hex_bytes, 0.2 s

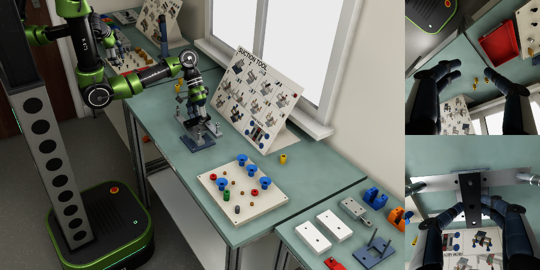R -24 853 1151, -1 100 3, -51 -3 86, 26, tips 0 -22 144, 12 21 146, -12 21 146. L -383 782 1511, 24 96 10, 17 -14 98, 42, tips 0 30 145, 12 -29 146, -12 -29 146. Base. Camera 970, 0 63 78, 100 1 0

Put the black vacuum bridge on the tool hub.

80180C83B800800800E8C800800800800800800800800800800800800800800800AAA800800800800800800800800800800800800
